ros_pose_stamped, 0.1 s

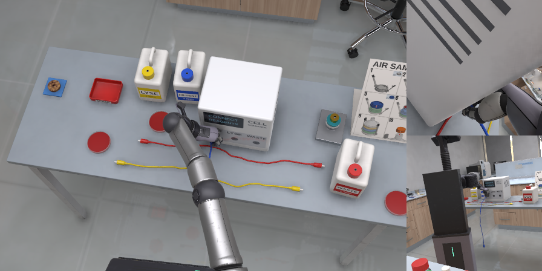R 622 -237 926, 6 -13 -99, -34 -94 10, 9, tips 12 26 105, 22 48 107, 3 48 106, -10 43 101. Base. Camera -104 -121 2538, 42 -5 -91, -23 -97 -6
pose: {position: {x: 0.6218, y: -0.2370, z: 0.9257}, orientation: {x: 0.983, y: -0.168, z: 0.040, w: 0.058}}
gripper: {position: 0.0094}
thumb: {thumb_x: 0.0117, thumb_y: 0.0258, thumb_z: 0.1053}
index: {index_x: 0.0217, index_y: 0.0482, index_z: 0.1068}
middle: {middle_x: 0.0029, middle_y: 0.0476, middle_z: 0.1065}
ring: {ring_x: -0.0103, ring_y: 0.0425, ring_z: 0.1013}
base: {forward: 0.0000, left: 0.0000, turn_left: 0.000}

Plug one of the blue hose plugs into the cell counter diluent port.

pose: {position: {x: 0.6226, y: -0.2362, z: 0.9247}, orientation: {x: 0.984, y: -0.166, z: 0.040, w: 0.056}}
gripper: {position: 0.0088}
thumb: {thumb_x: 0.0127, thumb_y: 0.0243, thumb_z: 0.1038}
index: {index_x: 0.0180, index_y: 0.0547, index_z: 0.1053}
middle: {middle_x: 0.0029, middle_y: 0.0567, middle_z: 0.1059}
ring: {ring_x: -0.0113, ring_y: 0.0567, ring_z: 0.1028}
base: {forward: -0.0002, left: 0.0000, turn_left: 0.000}
